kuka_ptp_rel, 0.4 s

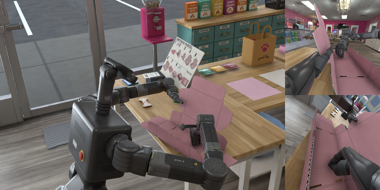R joints 89 39 -73 103 86 -62 -10, 526 -57 779, 1 1 -100, 34 94 1, 0, tips 13 48 122, 21 49 125, 4 51 125, -12 51 121, -28 53 109. L joints 86 38 -66 54 142 -88 -43, 574 172 831, -52 -54 -66, -44 83 -34, 32, tips 59 -101 76, 27 -143 97, 4 -154 102, -17 -142 101, -40 -123 85. Torso joints 130. Base. Camera -290 -1135 1738, 40 80 -45, 88 -47 -5

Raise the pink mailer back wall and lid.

R: PTP_REL {A1 -0.37, A2 0.06, A3 -0.08, A4 -0.16, A5 -0.16, A6 0.26, A7 -0.31}
L: PTP_REL {A1 0.03, A2 -0.08, A3 -0.01, A4 -0.15, A5 -0.01, A6 -0.06, A7 -0.02}
L: GRIP(27.3)
L: SET_thumb({thumb_x -5.3, thumb_y -2.5, thumb_z -0.8})
L: SET_index({index_x 0.0, index_y 1.2, index_z 1.0})
